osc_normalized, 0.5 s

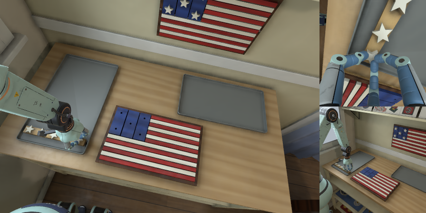R 358 -16 877, 0 0 -100, 99 -13 0, 11, tips 0 -18 145, 8 8 142, -7 8 142. Base. Camera 160 -308 1647, 47 -3 -88, 14 -99 10

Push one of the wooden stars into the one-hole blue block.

[-0.001, 0.000, -0.004, 0.000, 0.000, 0.000, 0.56, 0.000, -0.108, 0.027, 0.058, 0.041, 0.025, -0.062, 0.045, 0.028, 0.000, 0.000, 0.000]
